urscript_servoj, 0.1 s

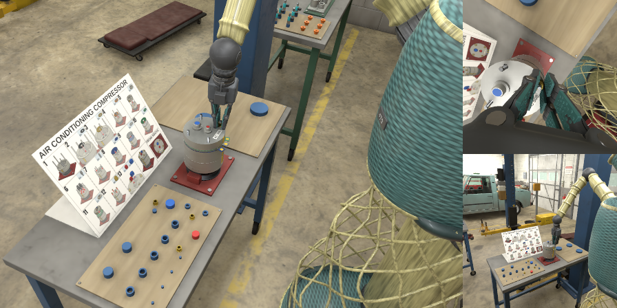R joints 132 29 20 126 102 35 165, 581 -222 191, 0 0 -100, -99 15 0, 12. Torso joints 830. Camera 567 762 991, -2 -72 -69, -100 -4 7
servoj([2.3012, 0.5131, 0.3480, 2.1968, 1.7857, 0.6179, 2.8865])
rq_move(227)
set_torso([0.830])

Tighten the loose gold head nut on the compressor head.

servoj([2.2947, 0.5409, 0.3681, 2.1976, 1.7724, 0.6382, 2.6966])
rq_move(193)
